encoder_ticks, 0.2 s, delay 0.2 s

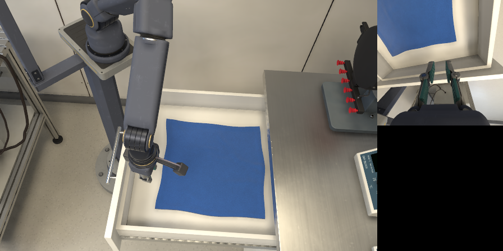R joints -5 48 -40 100 -141 -55 96, 494 -146 919, -10 10 -99, 51 -85 -14, 25. Camera 843 -337 1725, -40 38 -83, 66 75 2
1987,2592,1598,3187,442,1418,3144,25

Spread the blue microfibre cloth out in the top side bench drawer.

1938,2739,1638,3104,408,1542,3150,25
